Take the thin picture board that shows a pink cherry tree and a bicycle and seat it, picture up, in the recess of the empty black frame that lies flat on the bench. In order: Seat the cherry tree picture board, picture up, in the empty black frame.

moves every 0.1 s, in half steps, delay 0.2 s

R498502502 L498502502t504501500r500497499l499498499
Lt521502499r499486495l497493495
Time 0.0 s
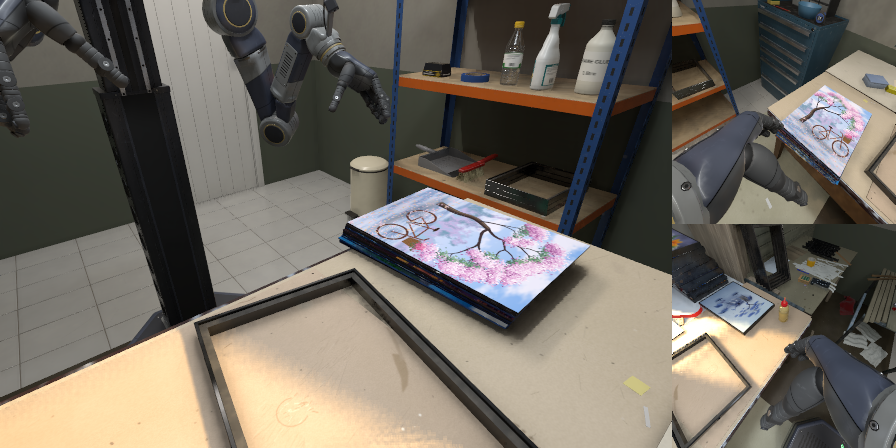C529 R423516362550586489442524422096t515488623i521606624m504606625r487607622l472604602e345486361 L511541455496575434403481484096t515512623i521394624m504394625r487393622l472396602e458565517

Lt521502498
Lt521501497
Lt520500496
R500500502
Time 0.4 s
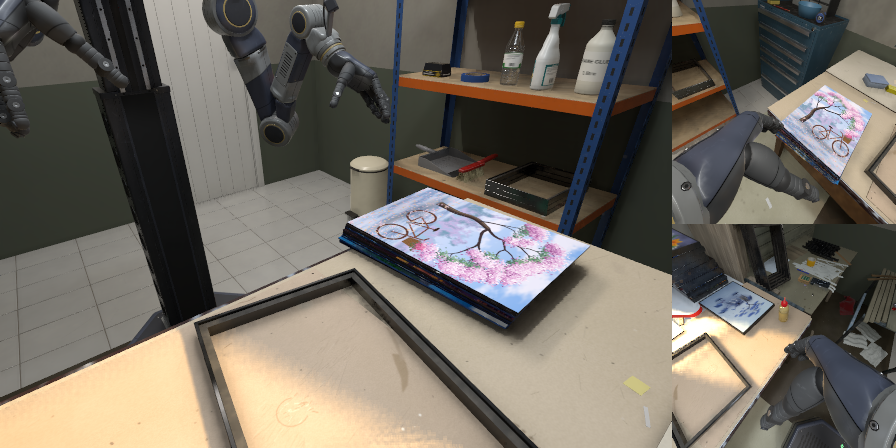C529 R423516362550586489442524422096t515488623i521606624m504606625r487607622l472604602e345486361 L511541455496575434403481484096t536514621i521394624m504394625r487380617l470392600e458565517

Lt514500496
Lt518499494
Lt519498493
Lt518498492
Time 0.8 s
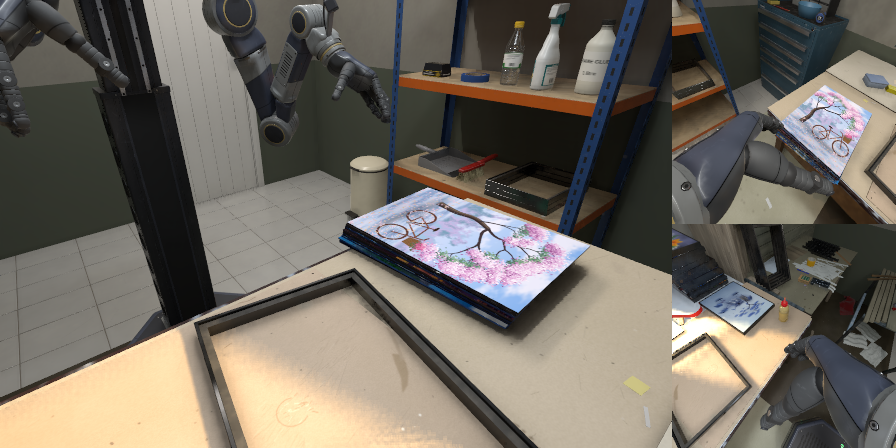C529 R424516362550586489442524422096t515488623i521606624m504606625r487607622l472604602e346486361 L511541455496575434403481484096t557514616i521394624m504394625r487379617l470392600e458565517

Lt519496490
Lt518496489
Lt517495488
Lt516495487
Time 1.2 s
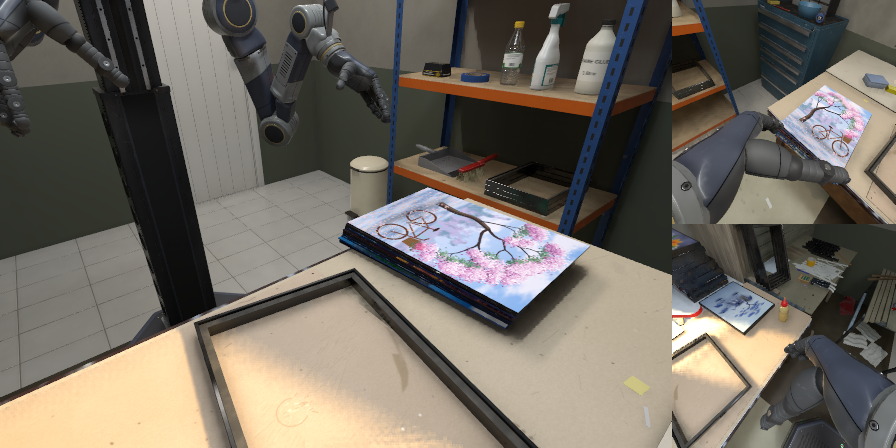C529 R424516362550586489442524422096t515488623i521606624m504606625r487607622l472604602e346486361 L511541455496575434403481484096t581510604i521394624m504394625r487379617l470391599e458565517

Lt515495486
Lt513495487
L497504504t513494485
Lt512493484
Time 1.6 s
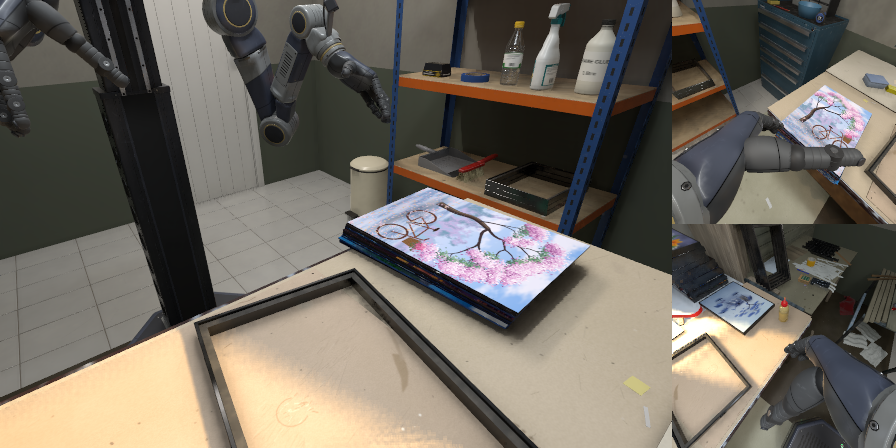C529 R424516362550586489442524422096t515488623i521606624m504606625r487607622l472604602e346486361 L511541455496575434403481484094t600503588i521394624m504394625r487379617l470391599e458565517

Lt511492483
Lt509492483
hold
L500500500
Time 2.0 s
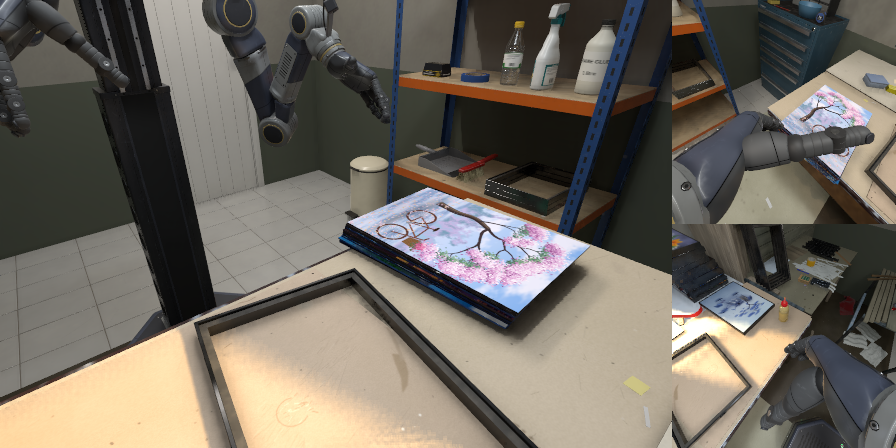C529 R424516362550586489442524422096t515488623i521606624m504606625r487607622l472604602e346486361 L511542456496575434403481484085t615494568i521394624m504394625r487379617l470391599e458565516

L508494489507508497500
L517490478513514496500
L525494467517520494500
L530498458520524491500
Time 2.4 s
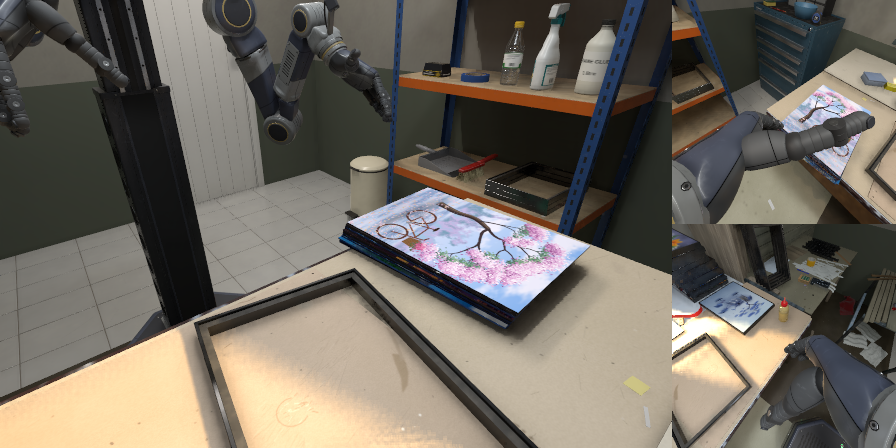C529 R423516362550586489442524422096t515488623i521606624m504606625r487607622l472604602e346486361 L513540453494579439402484488082t617491561i521394624m504394625r487379617l469389597e465562518

L533502454520526487500
L533504454520526487500e563460497
L533502454518526486500e559460494
L533502454516526484500e552462489
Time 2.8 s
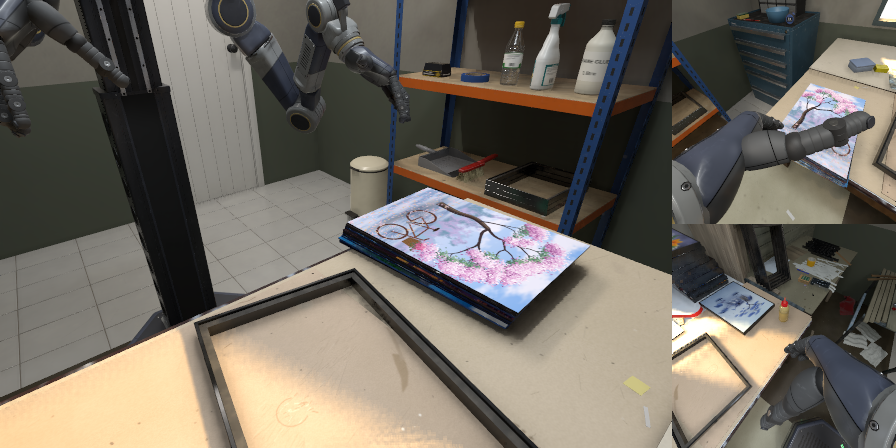C529 R424516362550586489442524422096t515488623i521606624m504606625r487607622l472604602e346486361 L520541444490588453400492506082t617491561i521394624m504394625r487379617l469389597e481553518

L535504451515524482500e545466484
L538504449515524482500
L538504447513526482500
L538504445511528479500
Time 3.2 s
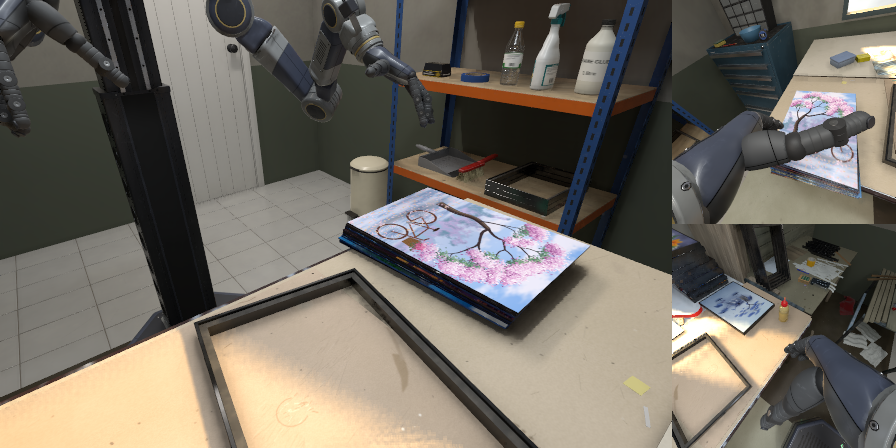C529 R424516362550586489442524422096t515488623i521606624m504606625r487607622l472604602e346486361 L528541433494594467403502525082t617491561i521394624m504394625r486379617l469389597e491546515

L540506443509526479500
L543506441509526479500e530468476
L548506436507526479500e530466474
L550508432505526479500e527470467
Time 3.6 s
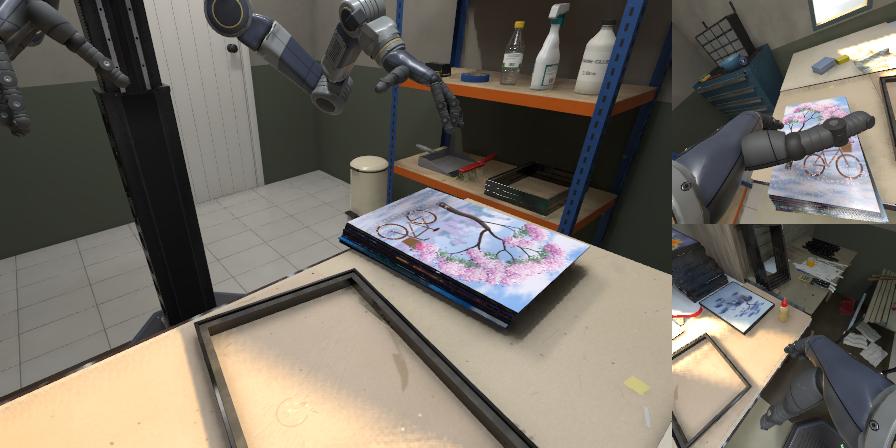C529 R424516362550586489442524422096t515488623i521606624m504606625r487607622l472604602e346486361 L538542420502597475412513545082t617491561i521394624m504394625r486379617l469389597e498539510

L553510427503526478500e524472459
L557512423503526478500e521470454
L557514423501524482500
L557518425500520484500
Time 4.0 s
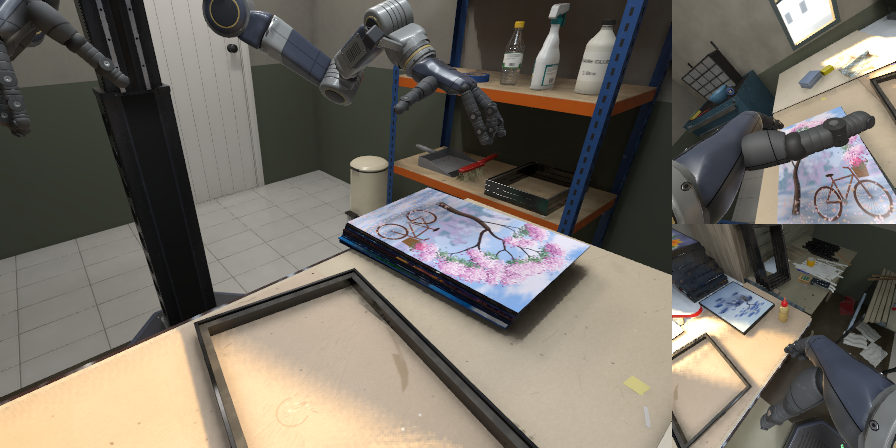C529 R424516362550586489442524422096t515488623i521606624m504606625r487607622l472604602e346486361 L550544404512597478425523562082t617491561i521394624m504394625r486379617l469389597e503532501

L557522425500516486500
L555528427498512488500
L547534440497508492500
L537538455
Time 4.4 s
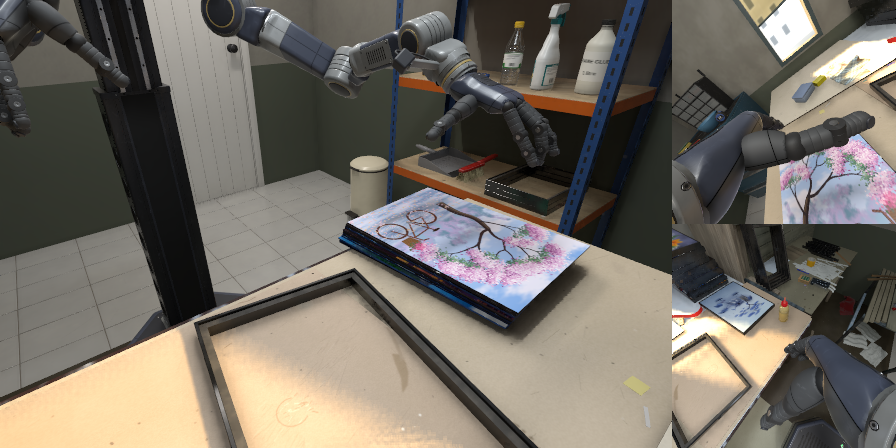C529 R424516362550586489442524422096t515488623i521606624m504606625r487607622l472604602e345486361 L563549387518596477437529572082t617491561i521394624m504394625r486379617l469389597e505526487

L525538469498500498500
L513536482498500498500
L505524495
hold
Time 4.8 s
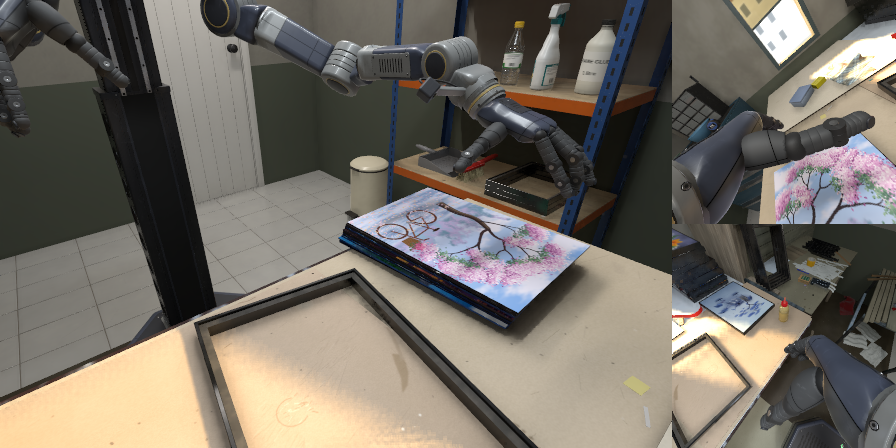C529 R424516362550586489442524422096t515488623i521606624m504606625r487607622l472604602e345486361 L570556379520595477439530573082t617491561i521394624m504394625r486379617l469389597e504524478

hold
hold
R498506502 L498506502
R498518502e500516500 L498518500e504508499
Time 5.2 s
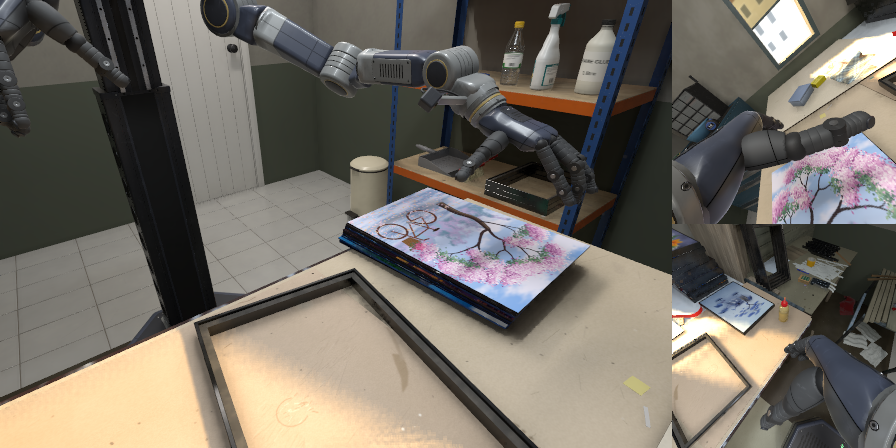C529 R424516362550586489442524422096t515488623i521606624m504606625r487607622l472604602e345486361 L570557379520595476439531573082t617491561i521394624m504394625r486379617l469389597e503525477

R498534502e502534500 L498532502e504524499
R498546500e500542500 L500544502e501538496
R500554500e500546500 L498554502e497544493
R498550502e500544500 L498550502e499542496
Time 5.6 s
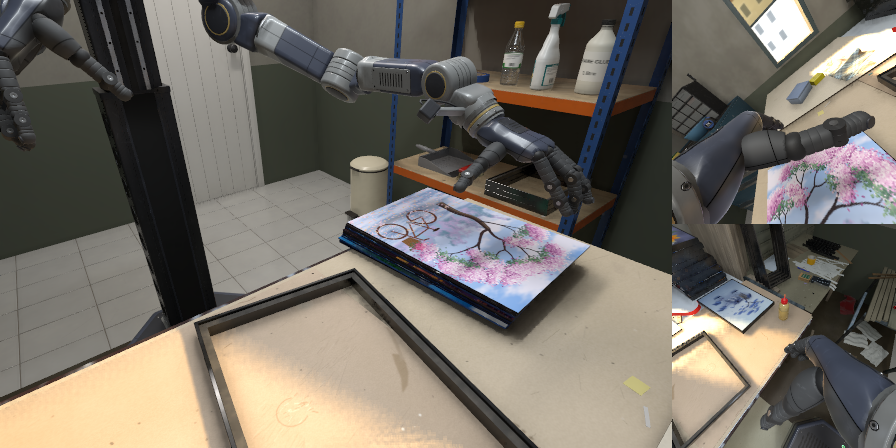C529 R423523362550586489442524422096t515488623i521606624m504606625r487607622l472604602e345492361 L570564379520595476439531572082t617491561i521394624m504394625r486379617l469389597e504530478

R498544502e502542500 L498542502e501538496
R498542502e502540500 L498540502e501538496
R498542502e502540500 L498542502e499540496
R498542502e502540500 L498542502e499540496
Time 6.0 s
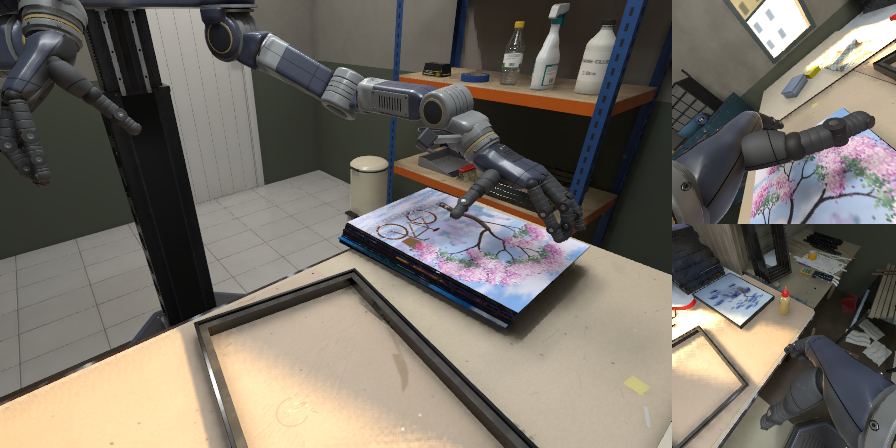C529 R423533362550586489442524422096t515488623i521606624m504606625r487607622l472604602e345502361 L570574379520595476439531573082t617491561i521394624m504394625r486379617l469389597e504540478

R498538502e502538500 L498538502e501536496
R498528502e504534501 L498526502e503532496
L498510502
L498502502
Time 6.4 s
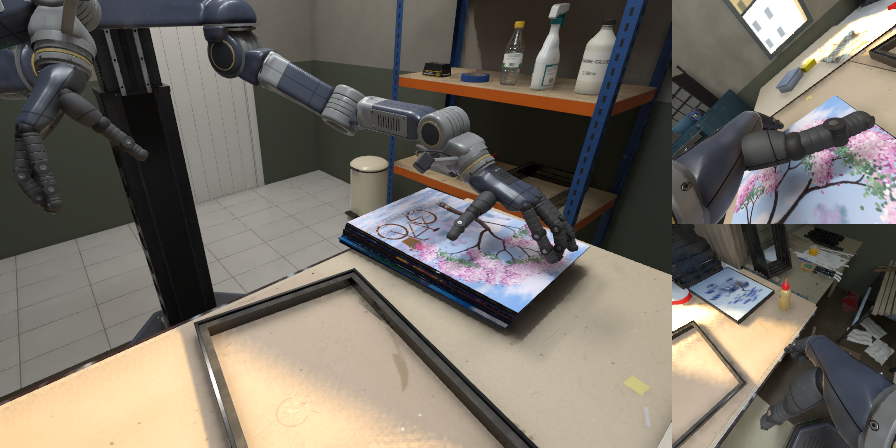C529 R423541362550586489442524422096t515488623i521606624m504606625r487607622l472604602e345510361 L570582379520595476439531573082t617491561i521394624m504394625r486379617l469389597e504548478

hold
hold
R500504502
L498504502
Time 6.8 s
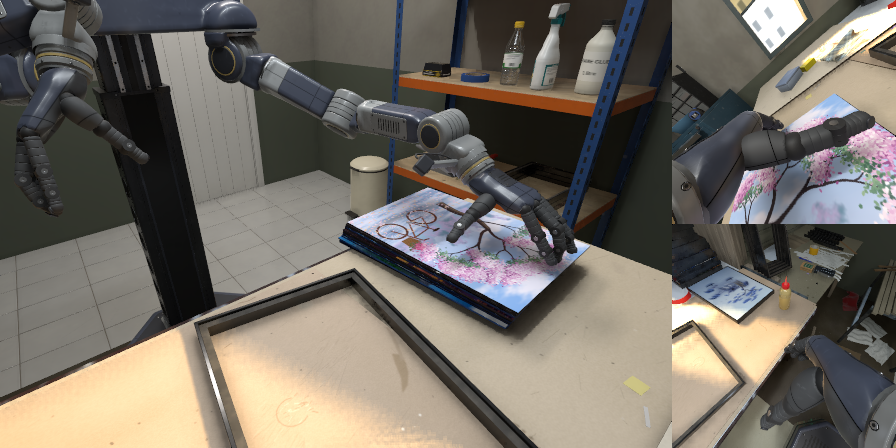C529 R423541362550586489442524422096t515488623i521606624m504606625r487607622l472604602e345511361 L570582379520595476439531572082t617491561i521394624m504394625r486379617l469389597e504549478

L496514501
L492522501
L492522499
L496514499
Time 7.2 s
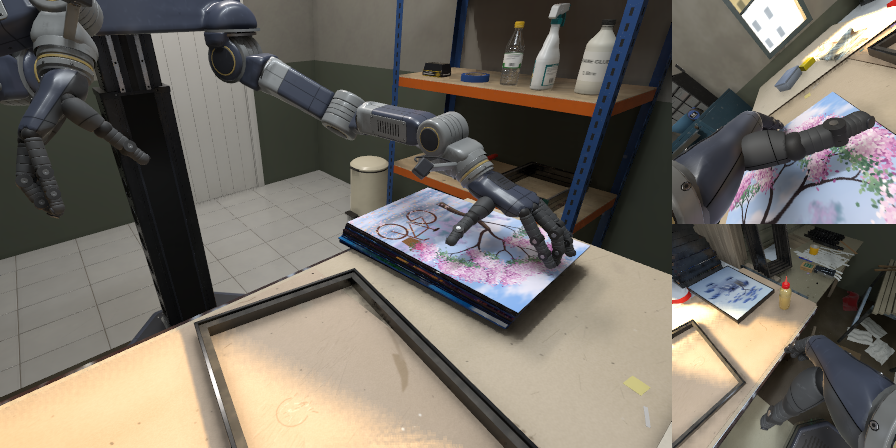C529 R424541362550586489442524422096t515488623i521606624m504606625r487607622l472604602e345511361 L569585379520595476438531573082t617491561i521394624m504394625r486379617l469389597e503550478

L498510502
L499510504m501502501
L500510502m501503501
Lm501504501
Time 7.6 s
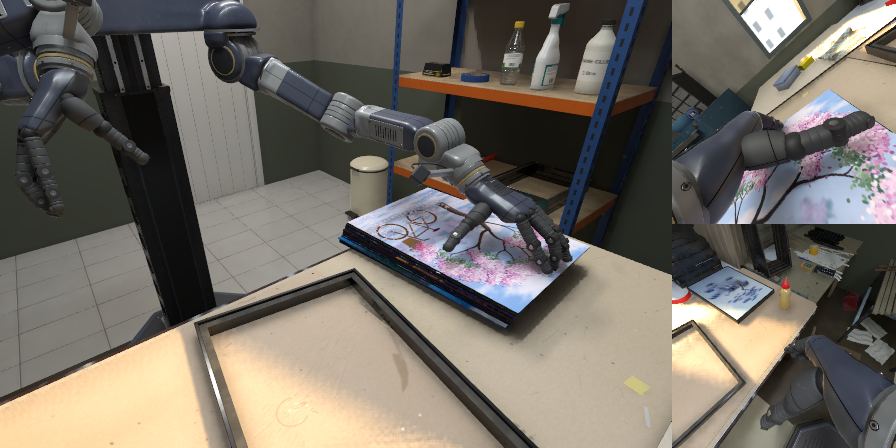C529 R423541362550586489442524422096t515488623i521606624m504606625r487607622l472604602e346511361 L569586378521595475439532572083t617491561i521394624m504392625r486379617l469389597e503551478

Lm501505502
Lm500506502
L497508504m500507502
L500498502
L502486500m500507501
L505486495m500506500
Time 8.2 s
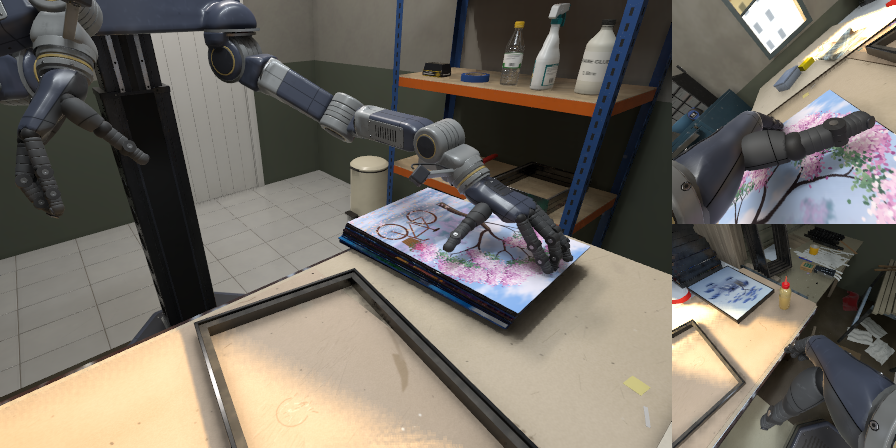C529 R423541362550586489442524422096t515488623i521606624m504606625r487607622l472604602e345511361 L569585378521595475439532572082t617491561i521394624m504395626r486379617l469389597e503551477

R498500502 L510490487m500500499
L512498484m500495499
L512504486m500494499
L508508489
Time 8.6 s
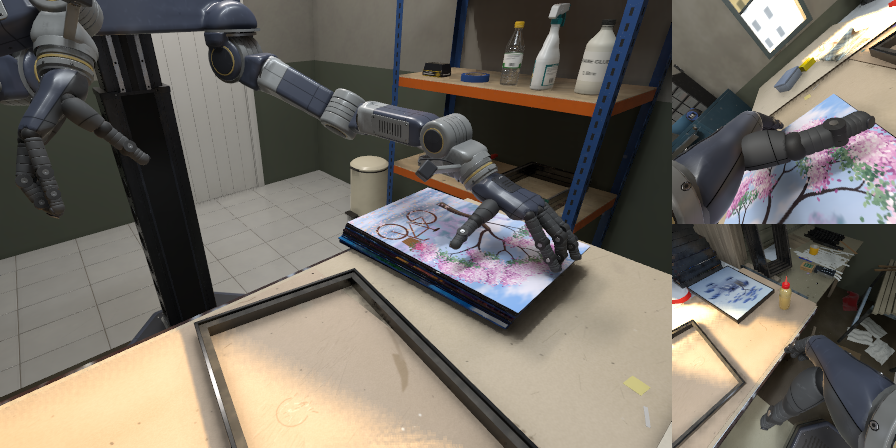C529 R423541362550586489442524422096t515488623i521606624m504606625r487607622l472604602e345511361 L572584375520595476438531573080t617491561i521394624m504398626r486379617l469389597e503547473

L505508495
Lm500499500
hold
hold
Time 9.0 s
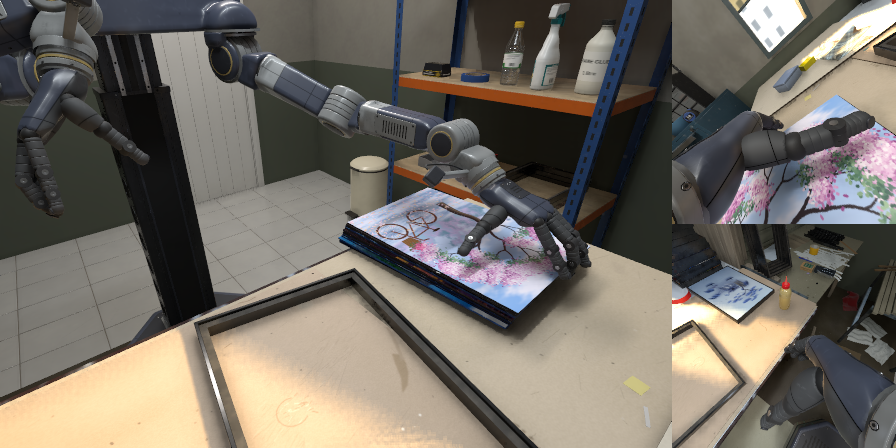C529 R423541362550586489442524422096t515488623i521606624m504606625r487607622l472604602e345511361 L573585374520595476439531573082t617491561i521394624m504394625r486379617l469389597e502546469

hold
L498506502
L496510501
L493508505
L490502511
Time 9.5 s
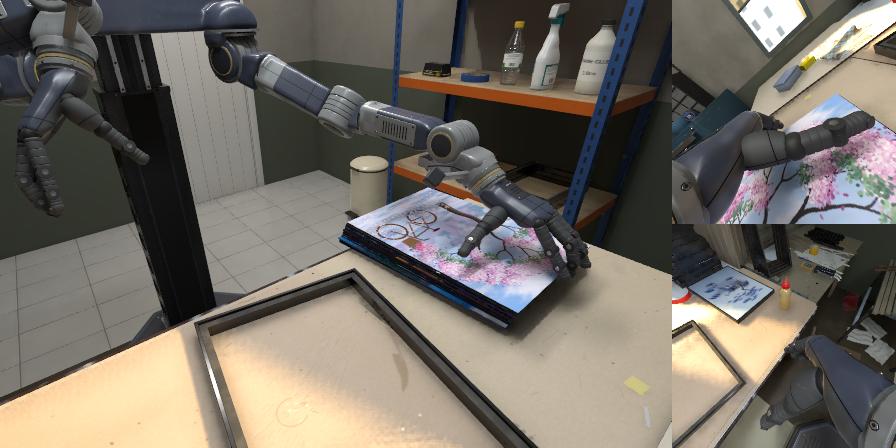C529 R423541362550586489442524422096t515488623i521606624m504606625r487607622l472604602e345511361 L573586374520595476438531572082t617491561i521394624m504394625r486379617l469389597e502546469

L488500514
L488502514
L488504514
L485506518m500501500
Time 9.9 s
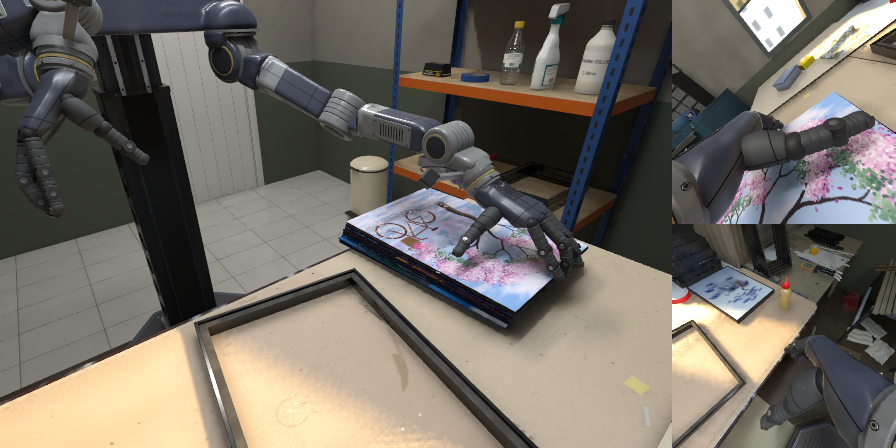C529 R423541362550586489442524422096t515488623i521606624m504606625r487607622l472604602e345511361 L571586376520595476439531572083t617491561i521394624m504393625r486379617l469389597e502549473

L476506525i500502500m500502500e505516535
L471504536i500503501m500504501e505520547
L465504544i500504501m500506501
L464502541i500508503m500507502
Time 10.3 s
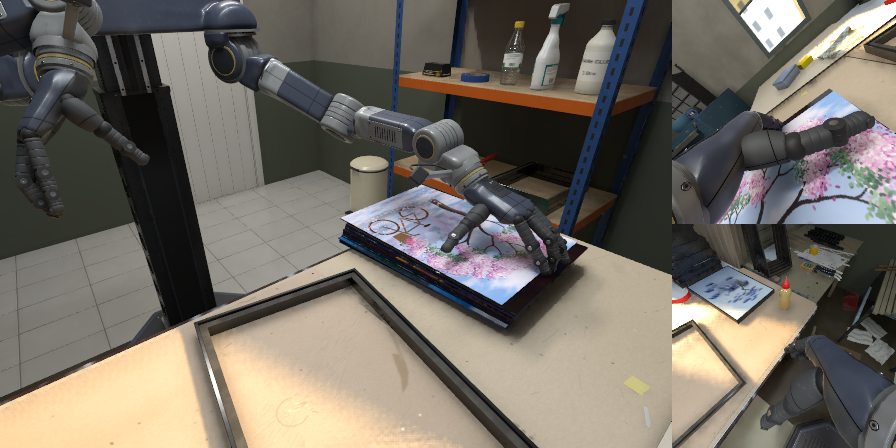C529 R423541362550586489442524422096t515488623i521606624m504606625r487607622l472604602e345511361 L567587381521595476439532572083t617491561i521394624m504392625r486379617l469389597e503553482

L476488527i500508503m500507502
L488472512i499508502m500506501
L490458511m500501500
L486454516i500495499m500496499
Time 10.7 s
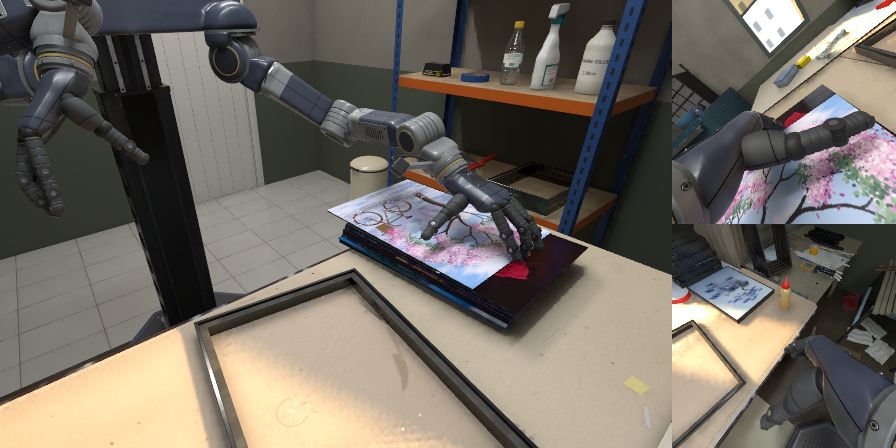C529 R423541362550586489442524422096t515488623i521606624m504606625r487607622l472604602e345511361 L562584387520595476439531572076t617491561i521402626m504399627r486379617l469389597e503557489

L490468513m500494499
Li501493498
Li500496499
L498502500i500497499
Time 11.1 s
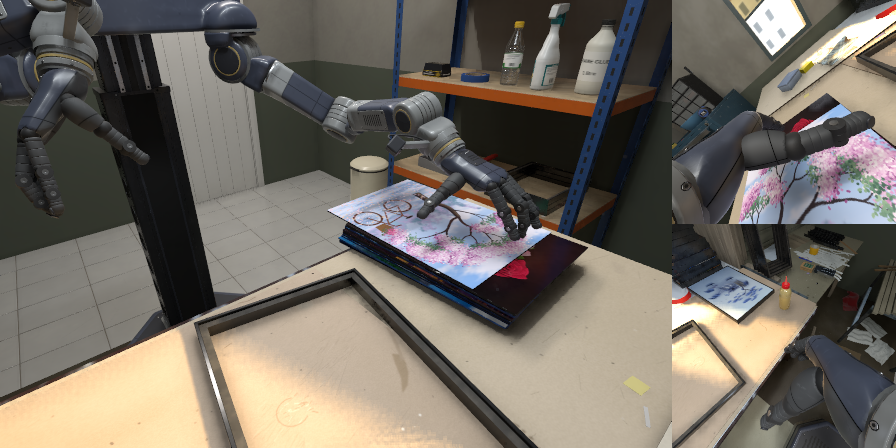C529 R423541362550586489442524422096t515488623i521606624m504606625r487607622l472604602e345511361 L560577389520595476439531572080t617491561i521397625m504394626r486379617l469389597e504555491

hold
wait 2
L498498502
hold
L498500500
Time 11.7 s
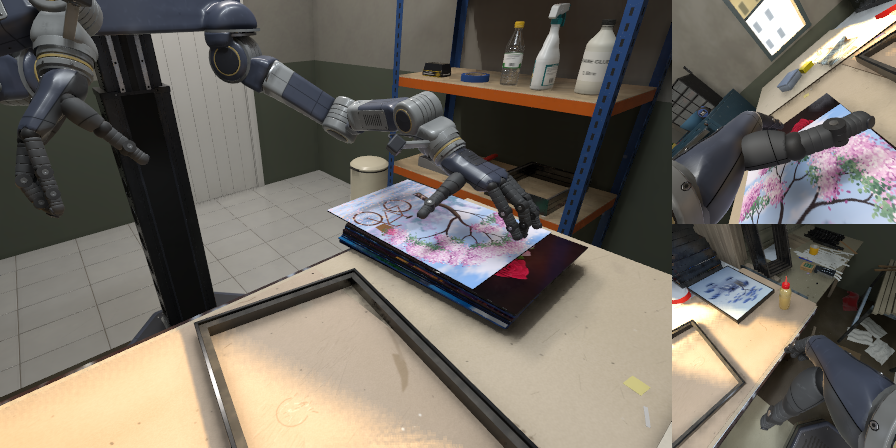C529 R423541362550586489442524422096t515488623i521606624m504606625r487607622l472604602e345511361 L560577389520595476439531573082t617491561i521394624m504394626r486379617l469389597e504555491

hold
hold
L498500502
Le488518486
Le477532475
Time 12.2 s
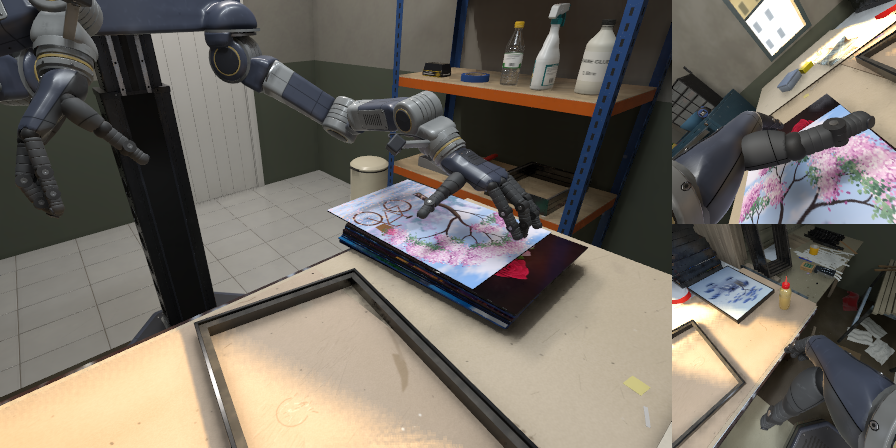C529 R423541362550586489442524422096t515488623i521606624m504606625r487607622l472604602e345511361 L560577389520595476439531573082t617491561i521394624m504394626r486379617l469389597e504555491

Le474532470
Le474528468
Le474526468
Le474524468
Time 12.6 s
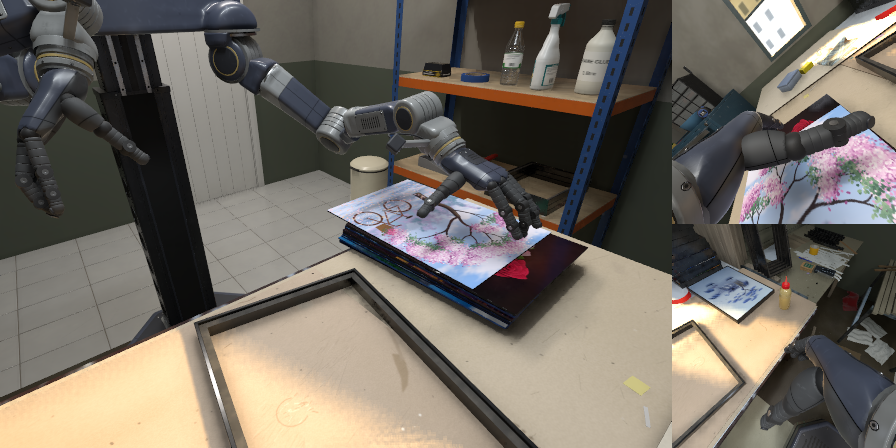C529 R423541362550586489442524422096t515488623i521606624m504606625r487607622l472604602e345511361 L560577389520595476438531573082t617491561i521394624m504394626r486379617l469389597e498562485

Le475520466
Le473516466
Lt498503506i500503501m500501500r501511504l501504503e475514466
L493494505494498497500t478513533i500514501m500510500r501524505l503514509
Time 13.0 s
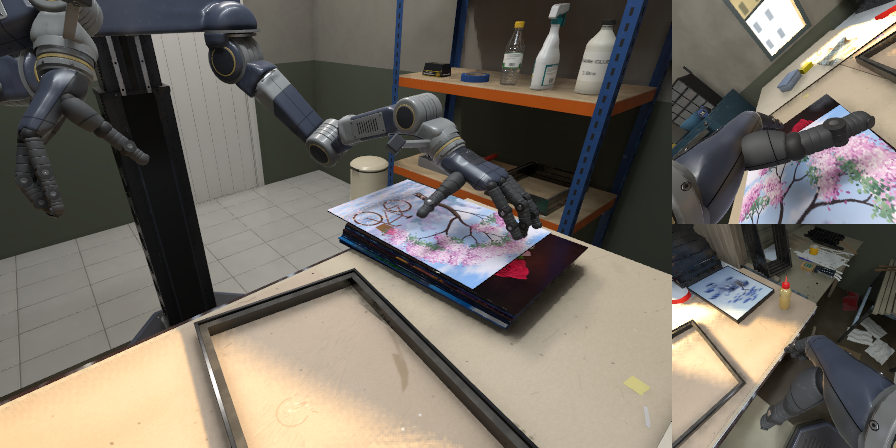C529 R423541362550586489442524422096t515488623i521606624m504606625r487607622l472604602e345511361 L560577389520595476438531572082t617491561i521394624m504394626r486379617l469389597e492568478

L489480508486496496500t449515552i500516501m500512500r501524504l503515509e480520501
L486468514477494493500t420509553i500512500m500511500
L479462517471492490500t418497533i500511500m500511500r500512500l501506503
L474462525469490490500i500512500m500512500r500512500l501509503
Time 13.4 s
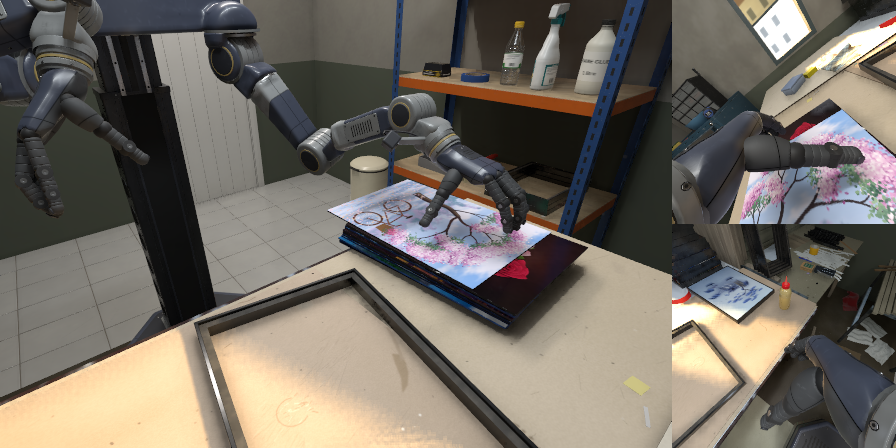C529 R423541362550586489442524422096t515488623i521606624m504606625r487607622l472604602e345511361 L558573390524592467438540567085t570507612i521410625m504405625r488404621l472403606e486573478

L470462524469490488500t474494502i500512500m500512500r500512500l501510502
L470466526467490487500t493492500i500512500m500512500r500512500l501512501
L469470530470492486500t498491500i500511500m500512500r500512500l500508499
L467474534470490484500t500490500i500505500m500512500r500512500l500509499
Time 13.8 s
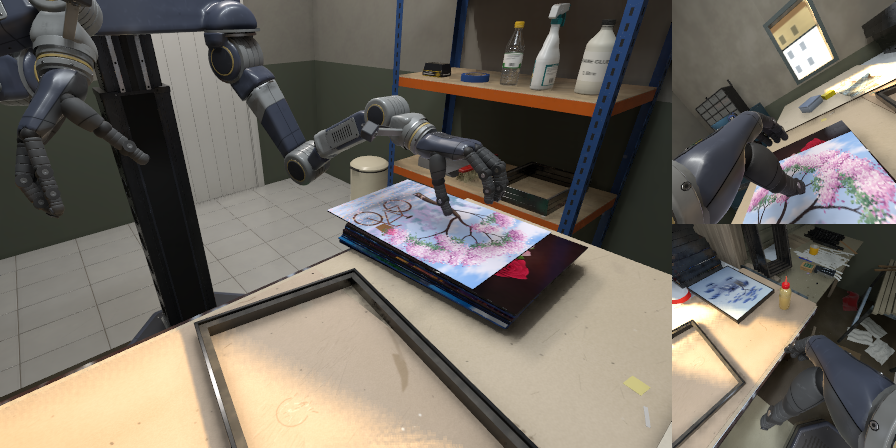C529 R423541362550586489442524422096t515488623i521606624m504606625r487607622l472604602e345511361 L553564394535579449438560550062t515499625i521424625m504419626r488418621l473417610e476582483

L467476534470490484500t500491500i500504500m500506500r500505500l500509500
L462480537472492482500t500491500m500505500r500505500l500506500
L460484541472492482500t500490500l500504500
L460490543473490480500t500488500
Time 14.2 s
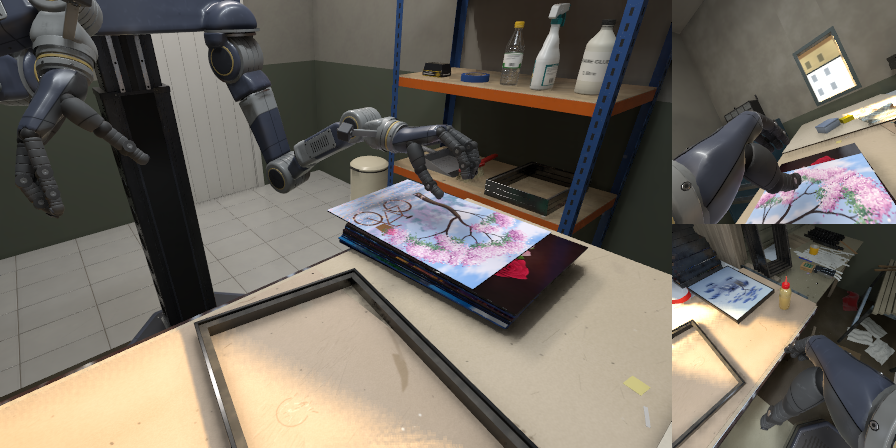C529 R423541362550586489442524422096t515488623i521606624m504606625r487607622l472604602e345511361 L546557402548561436444577531042t515487625i521431626m504430626r488428622l472427609e462590490

L459492545473490478500t501493499i500504499m500502499
L457498548475492478500t500497500i500501500m500500499
L454502552475494476500t500497500
L453508558475494474500i500498500m500499500
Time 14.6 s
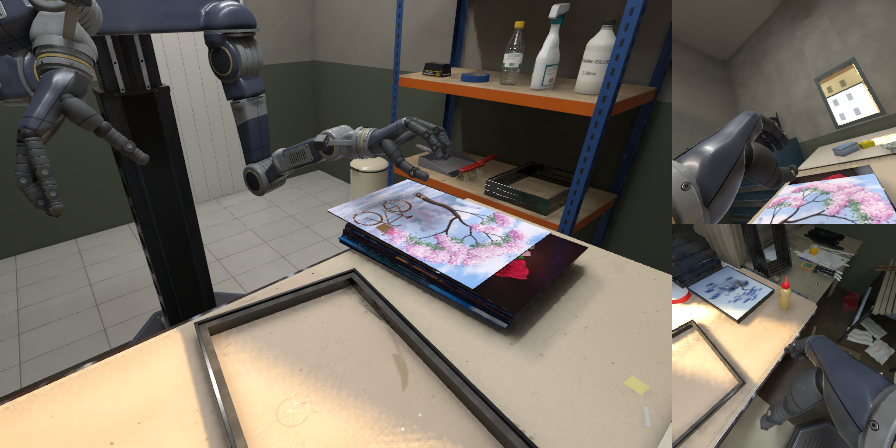C529 R423541362550586489442524422096t515488623i521606624m504606625r487607622l472604602e345511361 L537554411560538430455589511029t515477624i521434625m504433625r488431621l472429609e444594497

L452516564475496474500i500499500
L450524568478498473500
L448534569482502471500
L451544572484504469500
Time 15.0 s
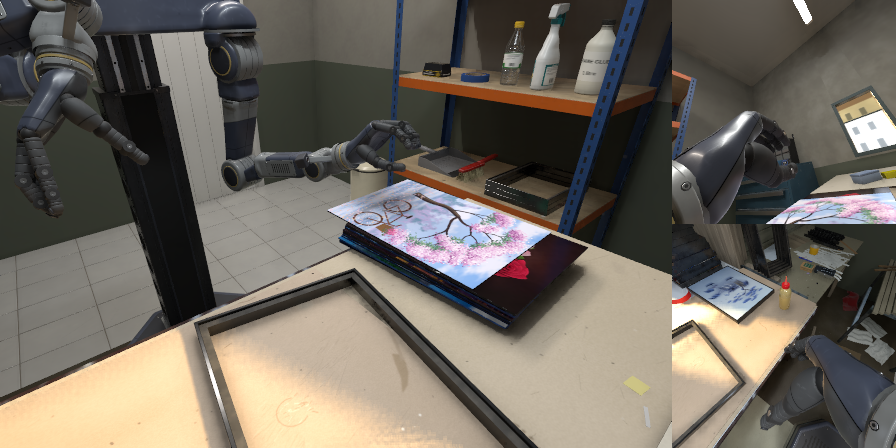C529 R423541362550586489442524422096t515488623i521606624m504606625r487607622l472604602e345511361 L527556425568513427474596493028t515475625i521432625m504432625r488431621l472429609e427593506

L451554572486508470500
L458564569492510471500
L464574566496514471500
L474576553499514478500
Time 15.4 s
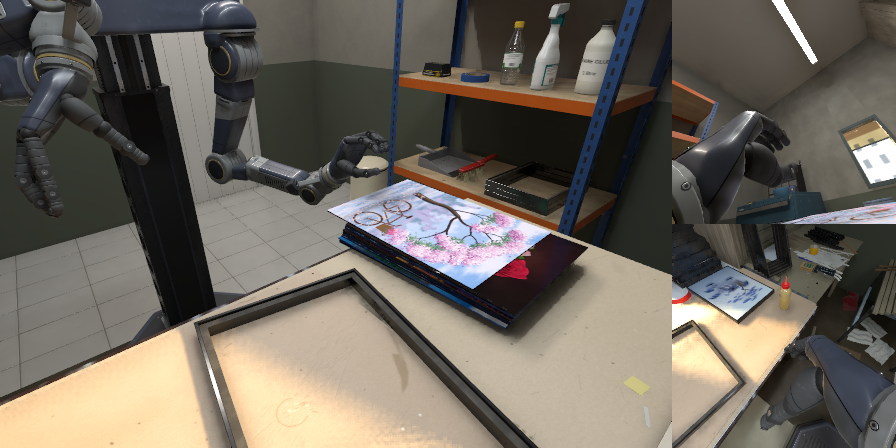C529 R423541362550586489442524422096t515488623i521606624m504606625r487607622l472604602e345511361 L516566440564491424496599485028t515475625i521432625m504432625r488431621l472429609e417591511

L485572536502512484500
L493560521502510488500
L501548508501506492500
L504532503
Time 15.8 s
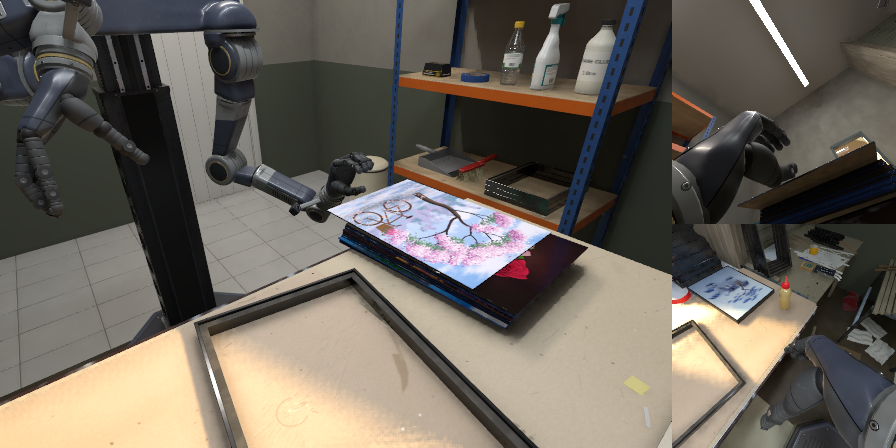C529 R423541362550586489442524422096t515488623i521606624m504606625r487607622l472604602e346511361 L511580449555482419509598485028t515475625i521432625m504432625r488431621l472429609e420592508

hold
hold
hold
hold
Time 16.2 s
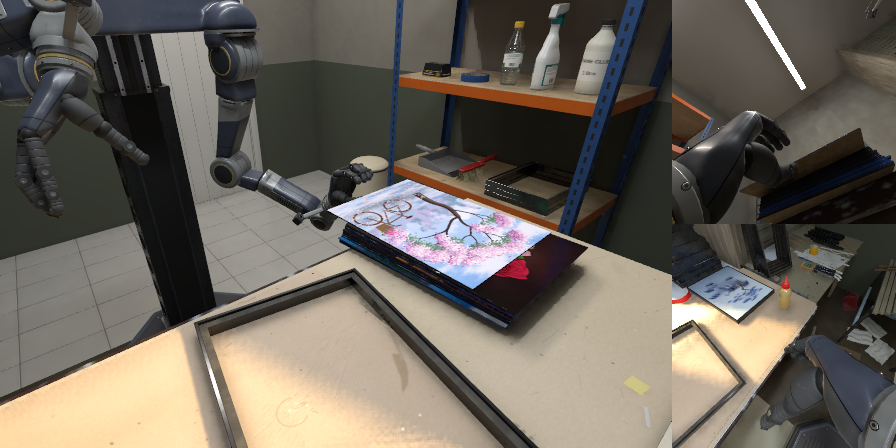C529 R423541362550586489442524422096t515488623i521606624m504606625r487607622l472604602e346511361 L511584449554482418510598485028t515475625i521432625m504432625r488431621l472429609e422592507

hold
L502502500
L504504501
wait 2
L520502477t500497499i500502500m500501500r500501500l500502500
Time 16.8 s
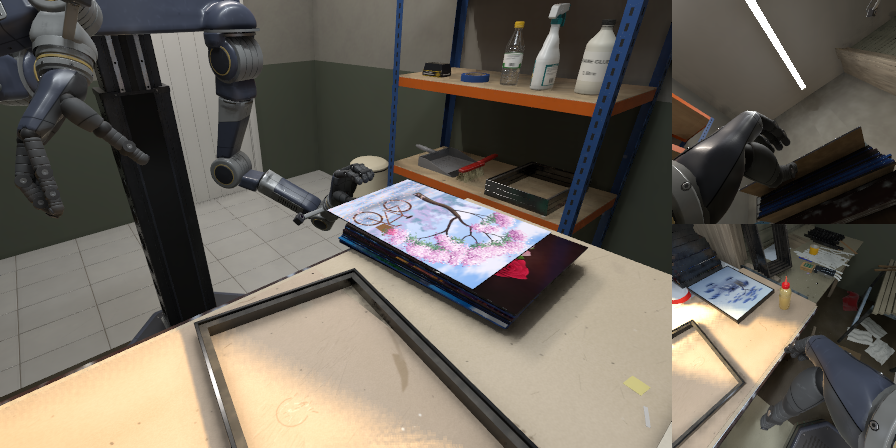C529 R423541362550586489442524422096t515488623i521606624m504606625r487607622l472604602e346511361 L512584449554482418510598485028t515475625i521432625m504432625r488431621l472429609e423592507

L539502453t500494499i500505500m500504500r500505500l500505500
L539502453t500494500
L529502466i500505500m500504500r500505500l500505500
L514500484t500497500i500505500m500504500r500505500l500505500
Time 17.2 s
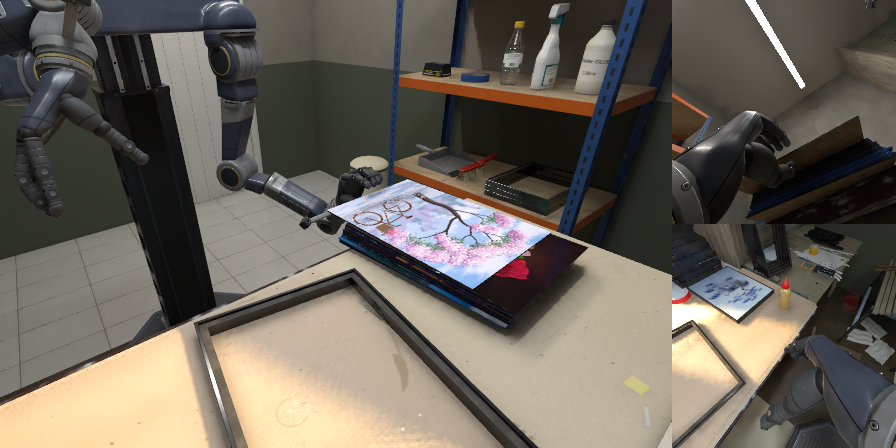C529 R423541362550586489442524422096t515488623i521606624m504606625r487607622l472604602e346511361 L518584441554482418510598485020t515470624i521436625m504435625r488435622l472433609e430594503

Lt500496500i500505500m500504500r500505500l500505500
L498502502t500495500i500505500m500504501r500505500l500505500
Li500505500m500504500r500505500l500505500
Lt500495500i500505500m500505500r500505500l500505500
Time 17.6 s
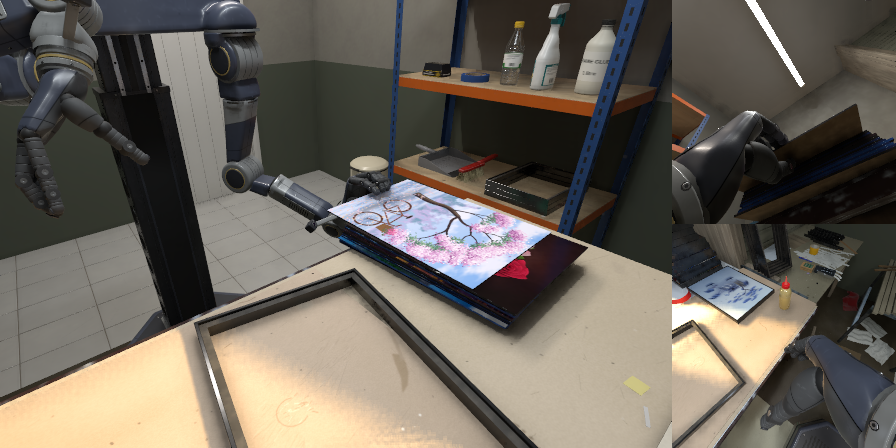C529 R423541362550586489442524422096t515488623i521606624m504606625r487607622l472604602e346511361 L520584439554482418510598485011t515466625i521441626m504439625r488440622l472439609e432594502

Lt499495500i500506500m500505500r500505500l501505500
Lt499495500i500505500m500505500r500505500l501505500
Lt500500499m500505500r500504500
Lt501490497i500506498m500502499r500504499l500501500
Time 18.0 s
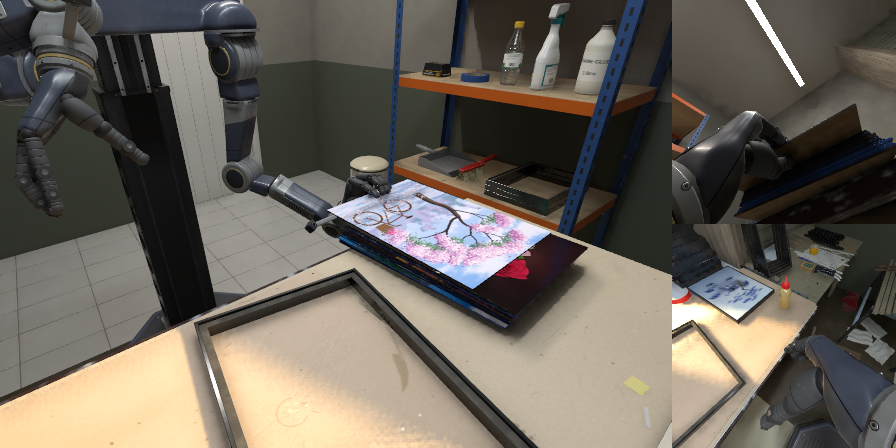C529 R423541362550586489442524422096t515488623i521606624m504606625r487607622l472604602e345511361 L520584439554482418510598485002t515462625i521447626m504445625r488446622l472444609e432594502

Lt503472488i499514494m500505497l500501499
L500498502t506457476i498521488m500509494r501505498l501502499
L500482502501500496500t507454472i497524487m501510494r501507497
L500460502501500490500i497525486m501510494
L500430502501500482500t506457473i497526486
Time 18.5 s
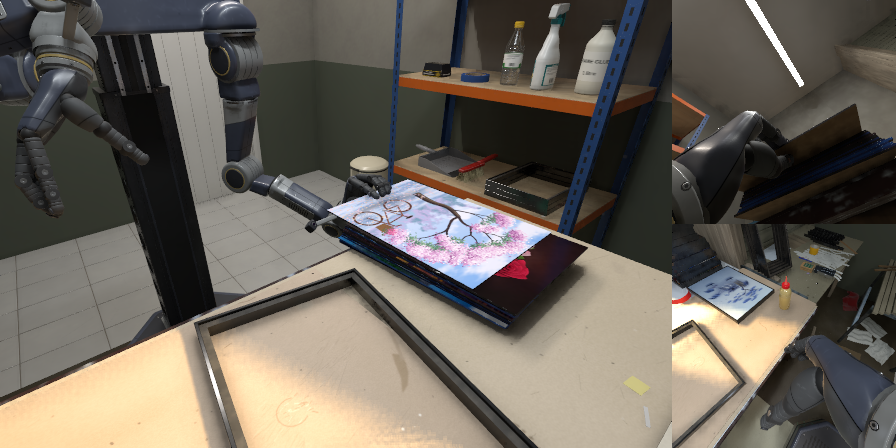C529 R423541362550586489442524422096t515488623i521606624m504606625r487607622l472604602e346511361 L520584439554482418510598485000t515460624i521448626m503448624r487447622l472446609e432594502

L500410502499502478500i497528485m500511494
L500416502497502479500l500501500
L500434502492502483500
L500464502493500489500
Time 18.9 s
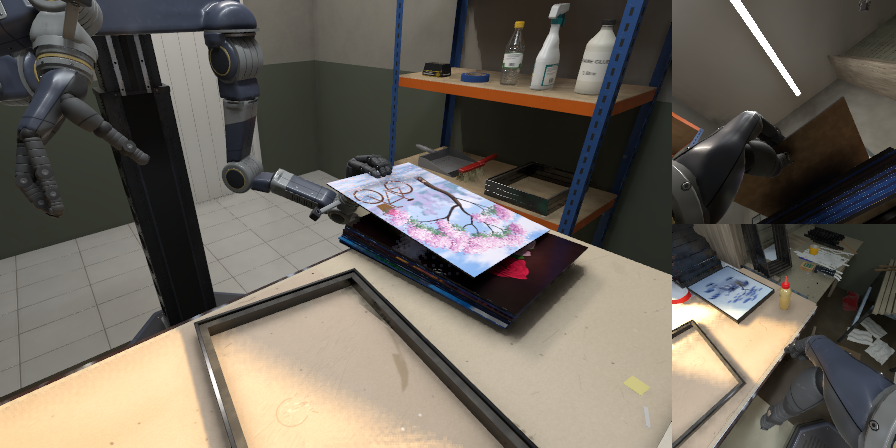C529 R423541362550586489442524422096t515488623i521606624m504606625r487607622l472604602e345511361 L520568438551476417523596486000t516458624i521446626m504448624r487450621l473447609e433594501

hold
hold
L498500502
L496500499
